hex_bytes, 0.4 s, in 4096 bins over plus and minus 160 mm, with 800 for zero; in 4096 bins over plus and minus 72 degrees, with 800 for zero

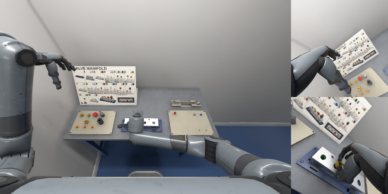R -60 680 326, 1 100 -1, 0 1 100, 4, tips 17 31 107, 25 59 109, 6 45 63, -13 42 57. L -355 316 366, 0 100 0, 0 0 -100, 96, tips 17 13 122, 29 -106 123, 6 -107 125, -18 -107 121. Base. Head 0 52. Camera 752, 0 78 62, 100 0 0

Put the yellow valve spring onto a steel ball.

80B805832800800800FFF800800800800800800800800800800800800800800800800800800000800800800800800800800800800800800800800800800800800
